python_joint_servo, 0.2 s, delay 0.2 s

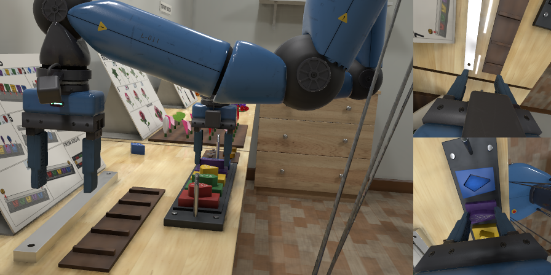R joints -12 -11 112 0 -102 -79, 360 -158 774, 0 0 -100, -100 0 0, 54. L joints 6 15 93 0 -107 -94, 521 263 830, 0 0 -100, -100 -3 0, 62. Torso joints 669. Camera 264 846 1016, 11 -98 -19, -99 -12 5
right.servo_j([-0.204, -0.189, 1.961, 0.000, -1.775, -1.372])
right.gripper.move(0.054)
left.servo_j([0.106, 0.258, 1.622, -0.002, -1.876, -1.645])
left.gripper.move(0.062)
torso.move(0.669)

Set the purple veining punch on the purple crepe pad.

right.servo_j([-0.204, -0.189, 1.960, 0.000, -1.775, -1.365])
right.gripper.move(0.069)
